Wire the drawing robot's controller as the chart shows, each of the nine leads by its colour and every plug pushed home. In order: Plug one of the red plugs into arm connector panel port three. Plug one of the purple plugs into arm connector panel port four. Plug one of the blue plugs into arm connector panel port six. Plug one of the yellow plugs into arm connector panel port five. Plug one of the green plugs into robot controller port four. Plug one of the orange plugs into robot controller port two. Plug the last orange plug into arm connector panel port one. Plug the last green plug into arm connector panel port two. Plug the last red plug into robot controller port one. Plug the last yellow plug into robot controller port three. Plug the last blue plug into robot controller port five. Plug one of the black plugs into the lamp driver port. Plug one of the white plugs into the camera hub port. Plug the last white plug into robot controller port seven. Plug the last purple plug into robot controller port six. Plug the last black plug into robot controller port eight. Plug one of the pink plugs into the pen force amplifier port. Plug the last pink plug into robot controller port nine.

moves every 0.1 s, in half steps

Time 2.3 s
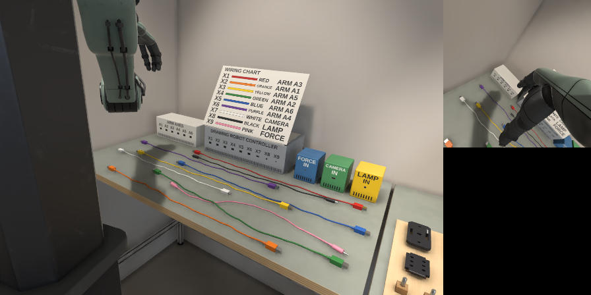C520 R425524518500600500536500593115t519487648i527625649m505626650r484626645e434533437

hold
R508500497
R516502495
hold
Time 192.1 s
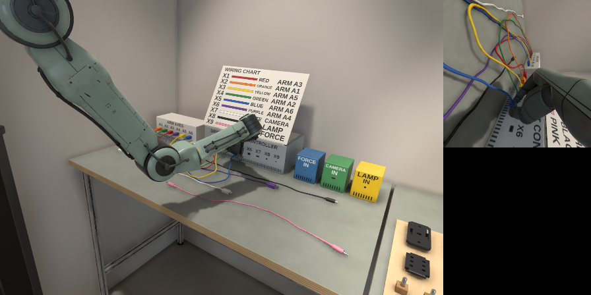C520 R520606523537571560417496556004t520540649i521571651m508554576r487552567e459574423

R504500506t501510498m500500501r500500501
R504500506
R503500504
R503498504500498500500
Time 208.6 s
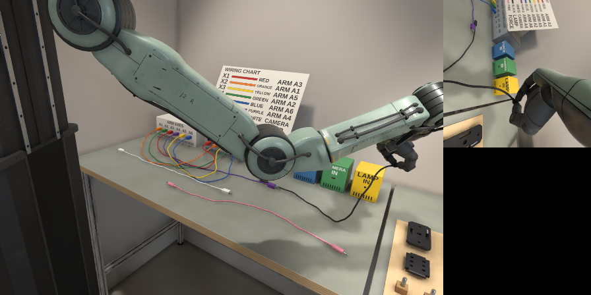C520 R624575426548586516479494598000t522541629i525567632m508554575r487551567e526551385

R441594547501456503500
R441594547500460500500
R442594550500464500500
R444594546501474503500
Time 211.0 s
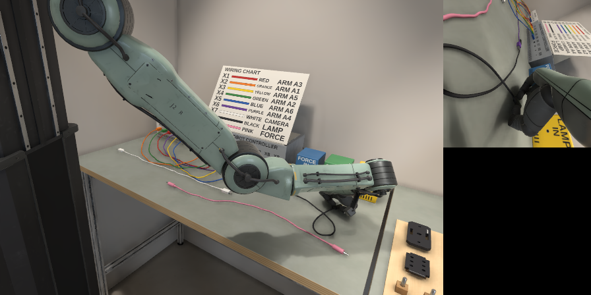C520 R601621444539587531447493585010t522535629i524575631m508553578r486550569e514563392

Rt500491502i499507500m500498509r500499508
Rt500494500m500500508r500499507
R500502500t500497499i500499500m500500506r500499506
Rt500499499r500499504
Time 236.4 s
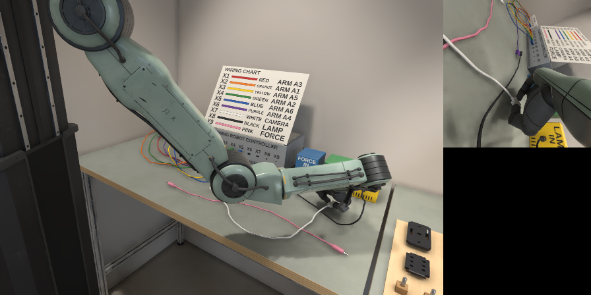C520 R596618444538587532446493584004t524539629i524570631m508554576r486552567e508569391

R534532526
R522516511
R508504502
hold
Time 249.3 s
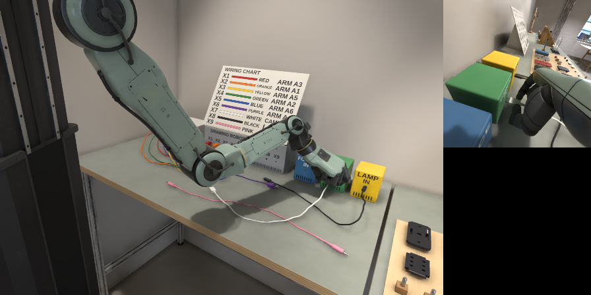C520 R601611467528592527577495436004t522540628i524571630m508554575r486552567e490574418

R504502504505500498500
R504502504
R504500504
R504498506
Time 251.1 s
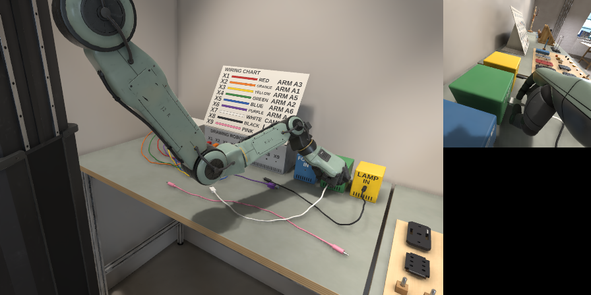C520 R602611469529591529576496435003t522540628i524571630m508554575r486552567e491573419

R505500507500502500500
R505500509
R505500512
R506500510500502500500
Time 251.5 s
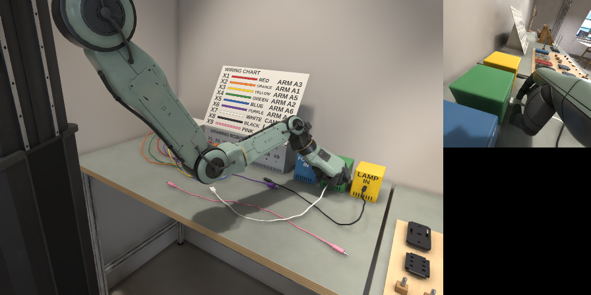C520 R603611469530591529576496435003t522540628i524571630m508554575r486552567e492573419

R505500512
R505500512
R507500512
R507500512500500500500
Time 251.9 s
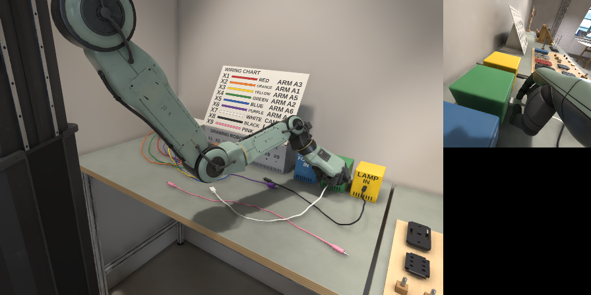C520 R603611470530591529575496434003t521540628i524571630m508554575r486552567e492572420

R506498514
R506500514
R508500515
R507500512
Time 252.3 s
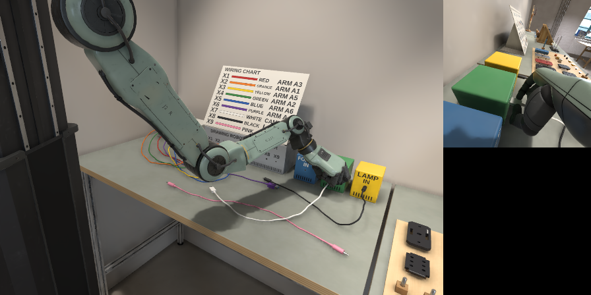C520 R603611471530591529575496433003t521540628i524571630m508554575r486552567e493572420

R507500512
R506500514
R508500515
R507500517
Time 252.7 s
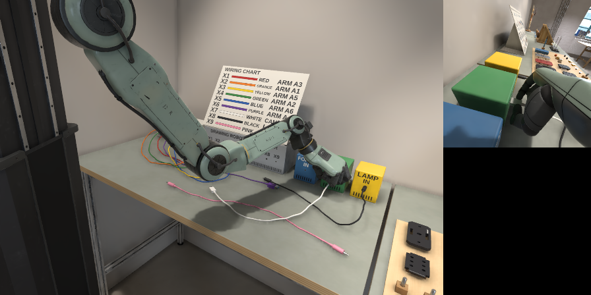C520 R604611471530591529575496433003t520541628i524571630m508554575r486552567e493571421

R507502517
R507502517t505517492i504482491
hold
hold
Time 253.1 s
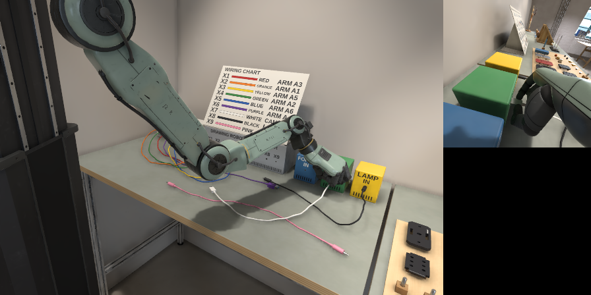C520 R604611471530591529575496433003t519541627i524571631m508554575r486552567e493571421

R501502507t503509496i502491495
R496502498502500501500t501500500i500499500
R497502496t500499500i500500499
Rt500498500i500501500
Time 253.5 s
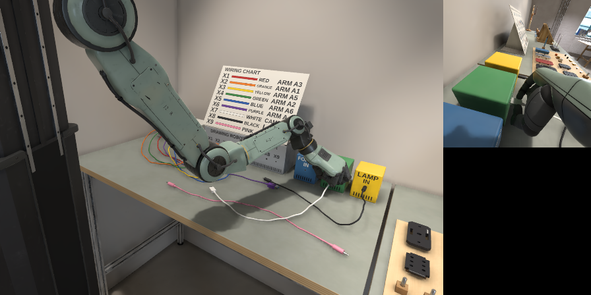C520 R604611471530591530575497434004t519540628i524573631m508554575r486552567e492572420

hold
Rt500498500i500501500
Rt500495500i499505499m500500501r500500501
Rt501496501i499506499m500499506r500498505
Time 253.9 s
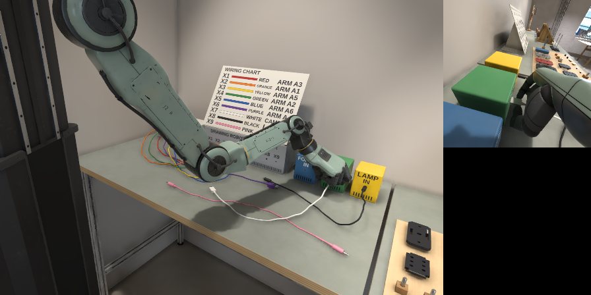C520 R603611471530591529575497433010t519536627i523576630m508554576r486552568e492572420

Rt502498501i499504500m500499507r500496508
R499498497t502499501i500501500m500500507r500497508
R496488494i500499500m500500507r500499506
R493474488t501499500m500499506r500500504
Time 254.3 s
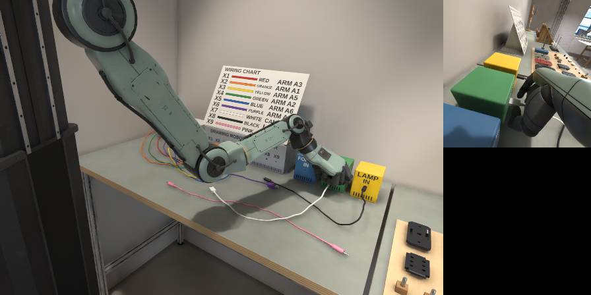C520 R603609470530591529575497433012t521535629i523578630m508553586r486549577e492572420

R485458477t501500500m500499504r500500503
R475444465m500500502
R467436450
R458436439
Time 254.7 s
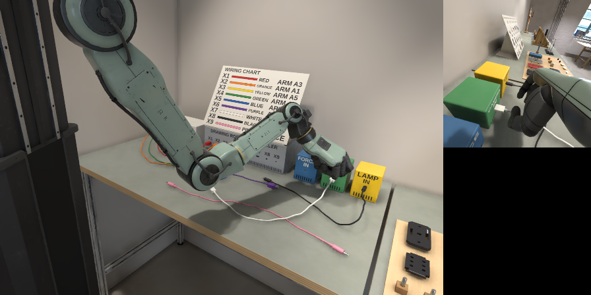C520 R597597461530591530574497433012t522535629i523578630m508553589r486548579e488576415

R457446439
R459458442
R468470453
R477480466
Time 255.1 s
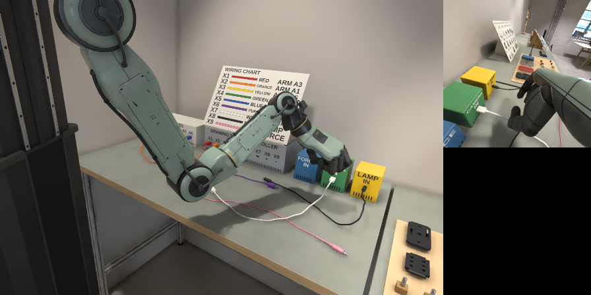C520 R588588449530591530575497433012t522535629i523578630m508553589r486548579e483580409

R489490481
hold
hold
hold
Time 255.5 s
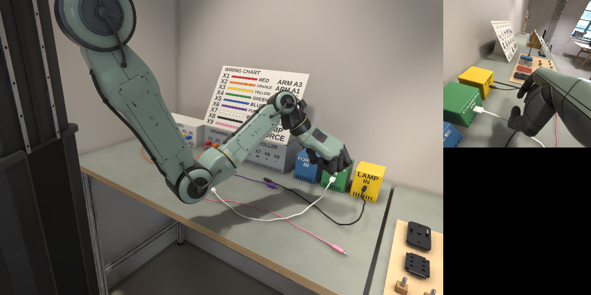C520 R588587448530591529575497433012t522535629i523578630m508553589r486548579e482581408

hold
hold
B497500496
B488500484
B477501470
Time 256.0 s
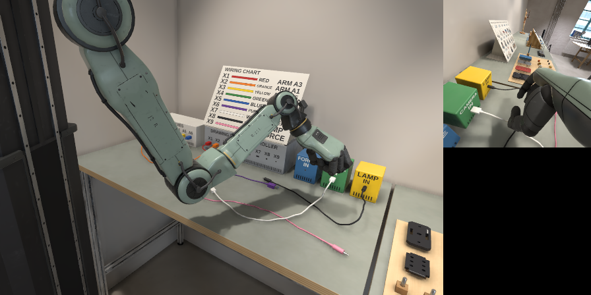C520 R587588445530591529573497432012t522535629i523578630m508553589r486548579e480581407

R495496497 B469501459
B465501455
B468501457
R502502501 B476501467
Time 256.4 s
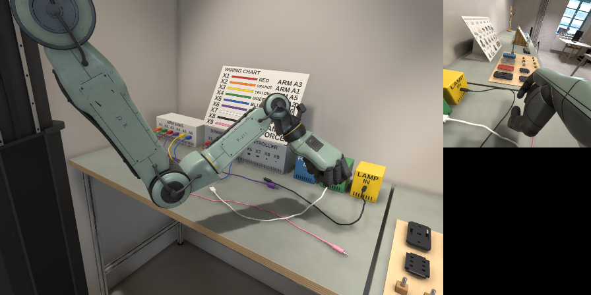C520 R578587425534591525564497423012t522535629i523578630m508553589r486548579e469581402

B487500483
R504504502
hold
hold
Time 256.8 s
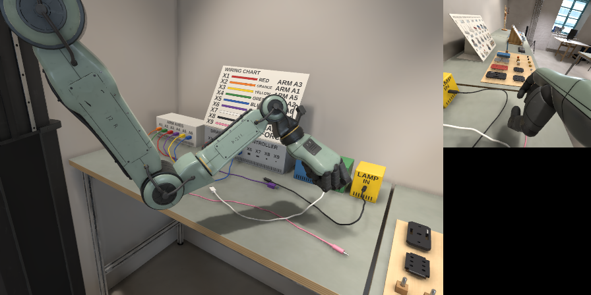C520 R577588421535591524561497421012t522535629i523578630m508553589r486548579e466581401

hold
hold
hold
hold
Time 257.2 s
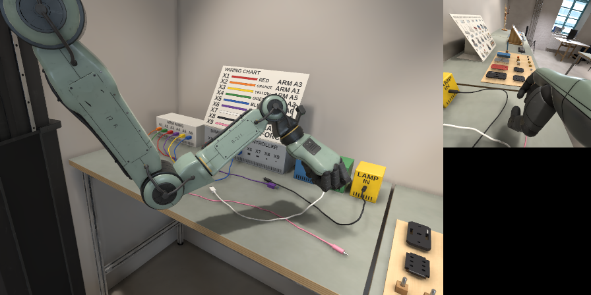C520 R576587421535591524561497421012t522535629i523578630m508553589r486548579e466581401

R486504506500498500500t500497500i500502500
R469508514500494500500i500503500
R447512521500484500500
R430518530499474502500
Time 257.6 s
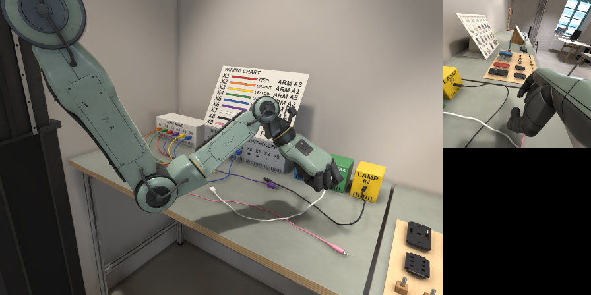C520 R570589424533591526566497425016t522532629i523581630m508553589r486548579e460584400

R415522536498464504500
R406524541500456504500
R401526543500450504500
R400526544500448504500
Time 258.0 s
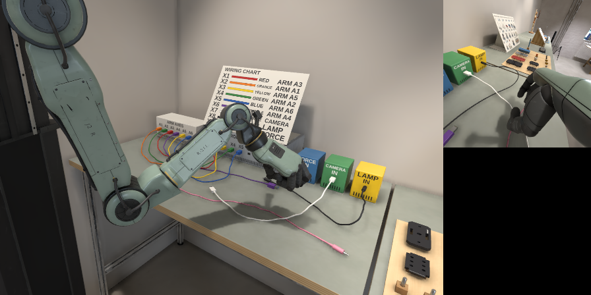C520 R549594433521592533586498450016t522532629i523581630m508553589r486548579e443589393

R400526544500448504500
R400526544499446506500
R402526545499446506500
R402528545502446505500
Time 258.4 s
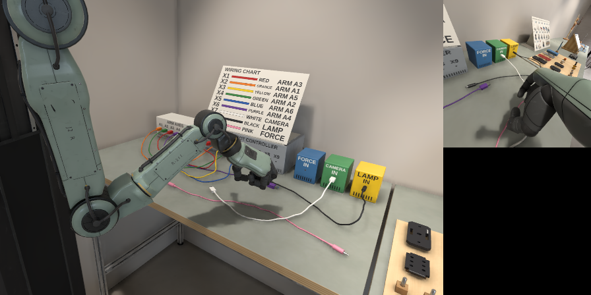C520 R526600443504593537599500487016t522532629i523581630m508553589r486548579e428591386

R405532544502446505500
R411534541502448505500
R428540534500454504500
R447544525500460504500
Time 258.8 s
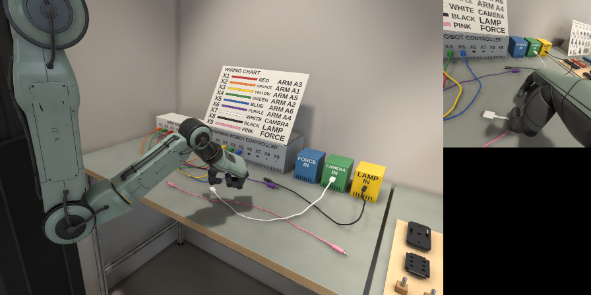C520 R506608452488593535597503525016t522532629i523581630m508553589r486548579e418591380

R468542515500472504500
R485536508501482503500
R494522504501490503500
hold
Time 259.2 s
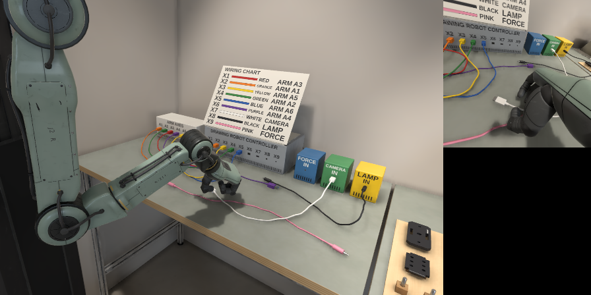C520 R501615455480593532591505541016t522532629i523581630m508553589r486548579e416591379

hold
hold
hold
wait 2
R496504512t500501500i500499500
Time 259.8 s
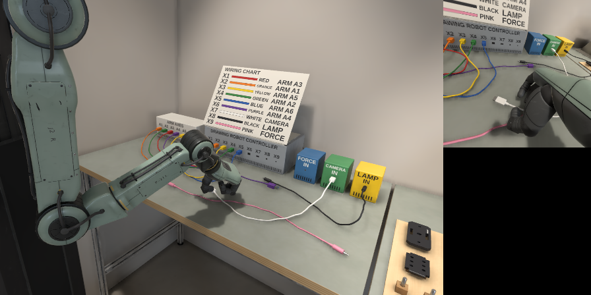C520 R501615455480593532591505540016t522532629i523581630m508553589r486548579e416591380

R490508524t500503499i500497499m500500499r500500499
R485512535t500501500i500499500m500500501r500500501
R483516539t500502499i500498499m500500499r500500499
R489522528t500499501i500500501m500500501r500500501
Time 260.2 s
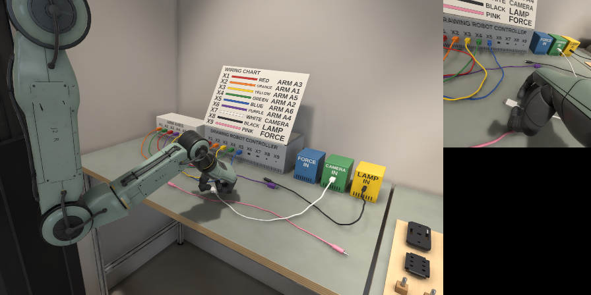C520 R498619462480593532591506541013t522534628i523579630m508553589r486548579e417591379

R494524513
R498520504
R500516500
hold
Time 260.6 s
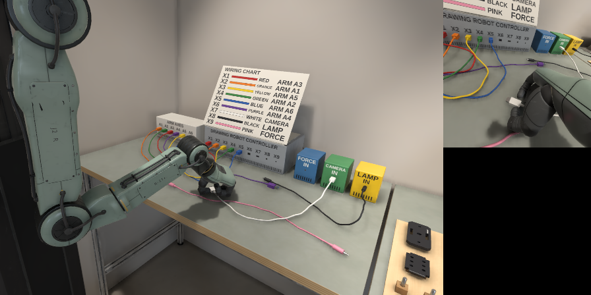C520 R498622463481593532591505541014t522533629i524579630m508553590r486548580e417591378

hold
R498506499t500502500i500499501
Rt500505500i500496501
hold
Ri500495500
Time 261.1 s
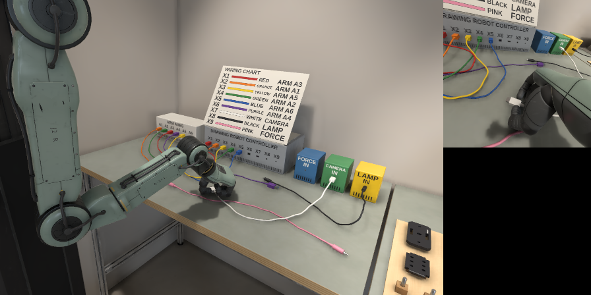C520 R498622463481593533591505540008t522537629i524575630m508553590r486548580e417591378

Rt500502499i500495500
hold
Rt500502500i500496501
Rt501504498i501496498m500500498r500500498
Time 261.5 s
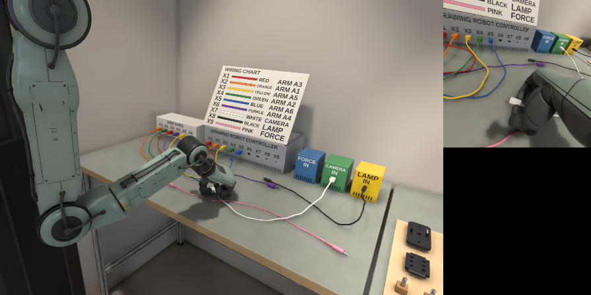C520 R498622463481593533591505540005t522538629i524571630m508553590r486548580e417591378

Rt501510495i502490495m500499496r500500496
Rt502516491i503485491
Rt502514493m500500496r500500496
Rt501516493i503483492m500500496r500500497
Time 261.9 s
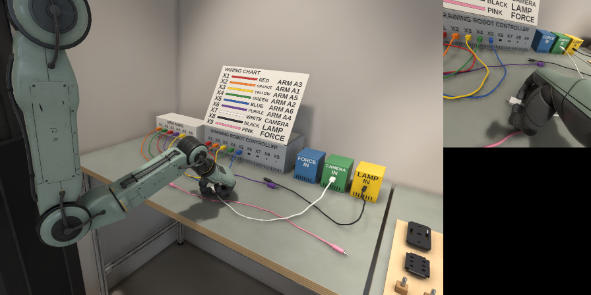C520 R498622463481593532591505540003t523540628i524571630m508552585r486549575e417591378

Rm500500496r500500497
Rt501516492m500500496r500501497
Ri504483491m500500496r500501497
R498504499
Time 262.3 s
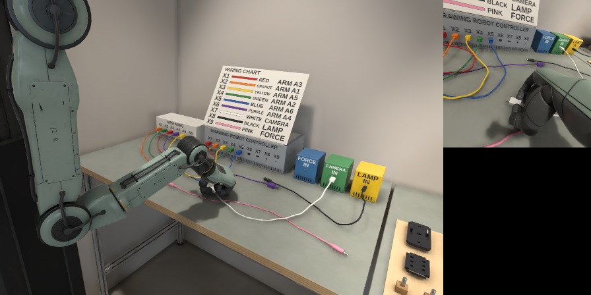C520 R498622463481593533591505540002t523540628i524571630m508552579r486550571e417591378

R498490499499502502500m500501497r500501497
R498474499500506500500
R503454504501516498500t501515493i503485491m500501498r500501498
R506442510498526499500t501510495i502489493m500501498r500501498
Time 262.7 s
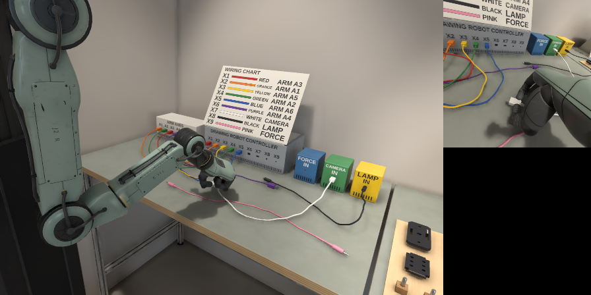C520 R498615464484593534595504532003t522540628i524571631m508553577r486551568e417591378

R518442522498536499500i502489494r500501498
R532450538499544497500t502512495i503487493r500501499
R548466557500548496500t502514494i503486492
R557484570500552496500t502516492i503484490
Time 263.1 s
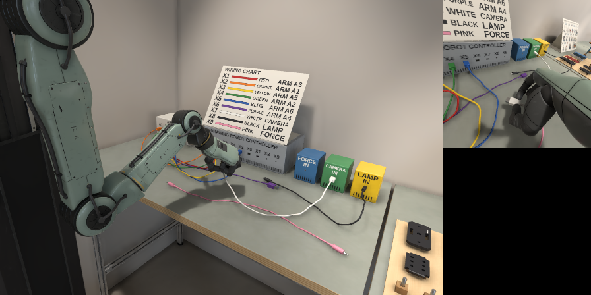C520 R507606474499593537600502498003t523540628i525570631m508554575r486552567e427592387

R560494577497552496500
R564496578498552495500t502518492i502482490
R561500575500548496500i501482489
R557506570500544496500
